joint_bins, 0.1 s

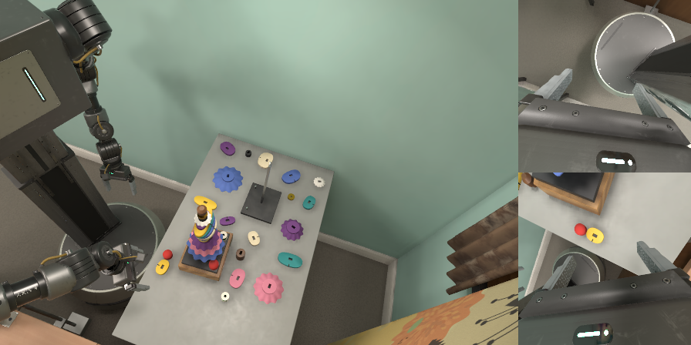R joints 60 15 -106 90 -39 -32 -91, 448 -6 874, 19 34 -92, 87 -50 0, 110. L joints -43 5 -15 80 -2 -17 131, 43 164 671, 30 -22 -93, -86 -48 -16, 110. Torso joints 938. Base. Camera 850 -60 1967, -28 46 -84, 76 65 9

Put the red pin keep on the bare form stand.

127 125 127 125 132 129 123 255 128 128 128 128 128 128 128 255 128 128 128 128
